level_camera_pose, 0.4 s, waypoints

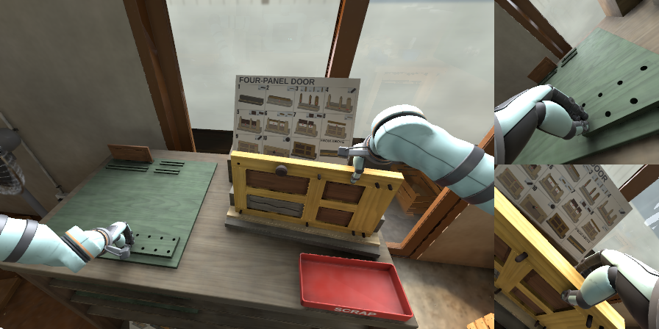R 261 364 407, 0 100 0, 25 0 97, 17, tips 14 22 105, 20 52 105, 6 52 105. L -356 573 350, 2 100 9, 16 9 -98, 2, tips 13 -30 104, 20 -43 106, 6 -46 106. Base. Head 14 36. Camera 1458, -1 63 78, 100 1 0
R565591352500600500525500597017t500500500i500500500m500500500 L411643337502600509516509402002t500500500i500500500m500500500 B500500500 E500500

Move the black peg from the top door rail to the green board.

R565591352500600500525500597002t502518495i498491497m499492497 L411641337502600509516508402022t500510500i500486500m500489500
